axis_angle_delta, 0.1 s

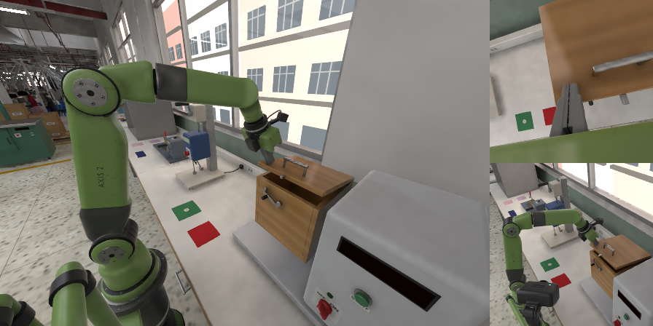R 431 -93 386, 46 -1 -89, -1 -100 0, 0. Camera 59 -409 618, 58 69 -43, 77 -64 0

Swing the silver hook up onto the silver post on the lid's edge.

position: -0.2 0.0 -2.0; rotation: 0.05 0.98 0.20 2.6; gripper: 0.0
